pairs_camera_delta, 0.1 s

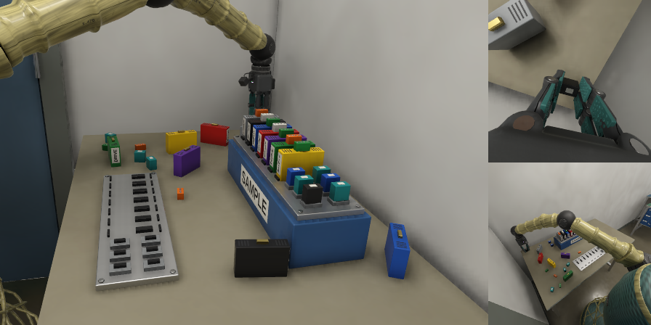R 48 -162 1426, -5 93 37, -37 -36 86, 29. Base. Camera 435, 5 -93 -37

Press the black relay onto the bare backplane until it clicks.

position x=-1 y=-6 z=-6 rotation rx=+0.0 ry=+0.9 rz=+0.4 grip=-28 | base forward=+0 left=+0 turn_left=+0.0
